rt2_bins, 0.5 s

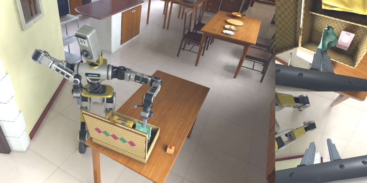R 255 -87 200, 0 0 -100, 100 0 0, 32. L 486 415 215, 30 -6 -95, -88 36 -30, 4. Base. Camera 1526 287 1287, -80 4 -60, 0 100 8

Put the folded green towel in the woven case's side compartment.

0 128 128 128 128 128 128 182 169 105 107 127 120 128 242 128 128 128
